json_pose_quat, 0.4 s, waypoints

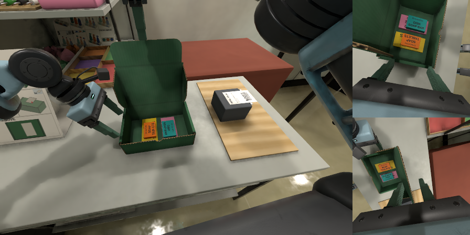R 628 -16 319, 24 -1 -97, 97 -5 24, 40. L 515 111 102, -3 -42 -91, -100 5 0, 86. Base. Head -13 48. Camera 218 -17 417, 65 -15 -75, -22 -98 0
{"right": {"position": [0.628, -0.016, 0.319], "rotation": [0.085, 0.721, 0.682, 0.083], "gripper": 0.040}, "left": {"position": [0.515, 0.111, 0.102], "rotation": [0.157, 0.672, -0.709, 0.147], "gripper": 0.086}, "base": [0.000, 0.000, 0.000], "head": [-0.221, 0.842]}

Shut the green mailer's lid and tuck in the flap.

{"right": {"position": [0.619, -0.014, 0.245], "rotation": [0.108, 0.718, 0.680, 0.099], "gripper": 0.014}, "left": {"position": [0.515, 0.111, 0.078]}}
